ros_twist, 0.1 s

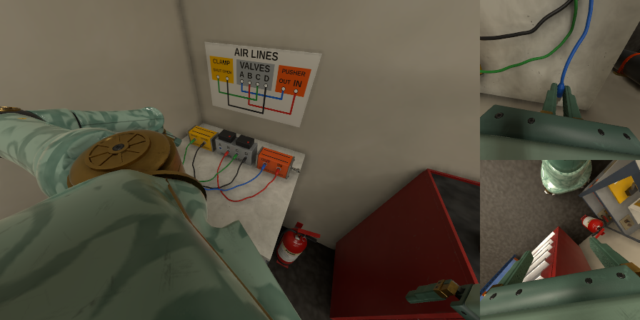R 389 -134 177, 0 0 -100, 0 100 0, 110. L 69 665 84, -6 12 -99, -87 -50 0, 13. Base. Head 59 45. Camera 89 69 573, 37 61 -70, 85 -52 0

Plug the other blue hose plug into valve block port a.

right_twist: {linear: {x: 0.000, y: 0.000, z: 0.000}, angular: {x: 0.00, y: 0.00, z: 0.00}}
right_gripper: {position: 0.110}
left_twist: {linear: {x: 0.142, y: -0.032, z: 0.013}, angular: {x: 0.02, y: -0.05, z: -1.16}}
left_gripper: {position: 0.001}
cmd_vel: {linear: {x: 0.000, y: 0.000}, angular: {z: 0.00}}
head: {pan: 0.00, tilt: 0.00}
